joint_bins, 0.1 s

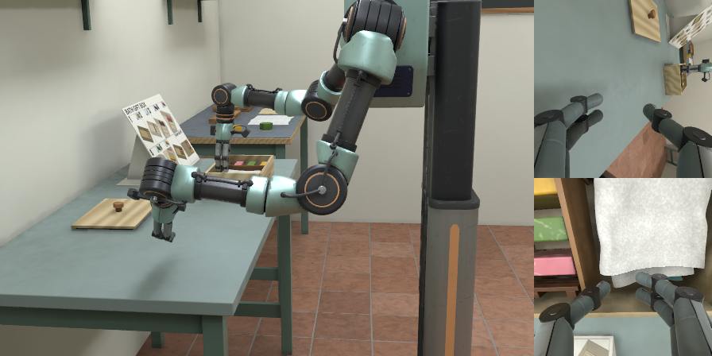R joints 25 36 67 31 -92 -103, 530 -525 82, 6 -4 -100, 2 100 -4, 31, tips 0 -25 145, 12 24 147, -12 24 147. L joints 13 14 86 66 -88 84, 522 141 111, 15 -79 -60, -21 -61 76, 50, tips 0 34 146, 12 -33 147, -12 -33 147. Torso joints 800. Base. Camera 110 1551 563, 13 -96 -24, -99 -13 -2

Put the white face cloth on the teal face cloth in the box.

128 127 127 127 129 127 63 128 128 128 128 128 128 128 128 128 128 128 128 128 128 128 101 128 128 128 128 128 128 128 128 128 128 128 128 128
